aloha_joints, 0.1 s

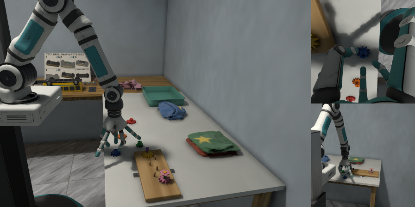R joints 8 28 128 0 24 -136, 461 -53 49, 0 0 -100, -61 79 0, 51, tips 0 -33 147, 113 -37 129, 20 27 147, -20 27 146, -111 -36 131. Torso joints 652. Camera 536 -949 589, 11 93 -35, 99 -10 4
[0.134, 0.486, 2.229, 0.004, 0.422, -2.368, 0.32, 0.000, -0.033, 0.147, 0.113, -0.037, 0.129, 0.020, 0.027, 0.147, -0.020, 0.027, 0.146, -0.111, -0.036, 0.131, 0.652]

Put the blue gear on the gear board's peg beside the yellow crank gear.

[0.135, 0.523, 2.223, 0.003, 0.389, -2.363, 0.27, 0.000, -0.027, 0.147, 0.114, -0.037, 0.128, 0.017, 0.023, 0.147, -0.017, 0.024, 0.146, -0.113, -0.036, 0.129, 0.652]
